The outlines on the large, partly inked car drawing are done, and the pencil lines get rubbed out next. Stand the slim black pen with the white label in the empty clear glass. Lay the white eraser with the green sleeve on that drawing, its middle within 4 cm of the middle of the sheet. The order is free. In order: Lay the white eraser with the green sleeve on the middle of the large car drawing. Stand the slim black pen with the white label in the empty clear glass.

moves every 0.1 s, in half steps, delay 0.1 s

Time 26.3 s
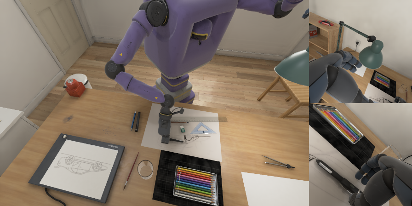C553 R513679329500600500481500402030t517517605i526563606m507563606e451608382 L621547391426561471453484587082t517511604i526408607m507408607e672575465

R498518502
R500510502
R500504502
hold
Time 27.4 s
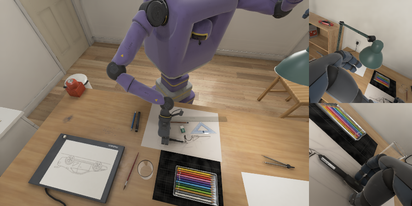C553 R513683329500600500481500402025t517519606i526559606m507559606e452610383 L622547391426561471453484587082t517511604i526408607m507408607e672575465

Rt500505500i500495500m500495500
Rt500504500i500495500m500495500
R500498502t500504500i500495500m500495500
Rt500504500i500495500m500495500
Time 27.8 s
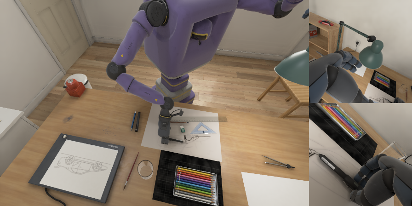C553 R513683329500600500481500402014t517524606i526554606m507554606e452610383 L621547391426561471453484587082t517511604i526408607m507408607e672575465

Rt500505500i500499500m500495500
R500500502t500501500m500499500
Rt501508498i500495498m500497499
Rt501514496i500491496m500495498
Rt502518494i500488495m500493497
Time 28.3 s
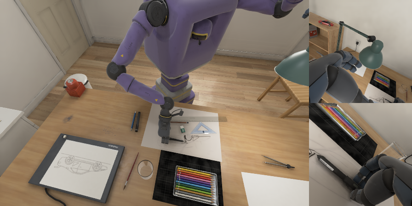C553 R513683329500600500481500402011t516524606i526551607m507551607e452610383 L621547391426561471453484587082t517511604i526408607m507408607e672575465

R498490502m500494498
R498478502
R500462500
R500454502
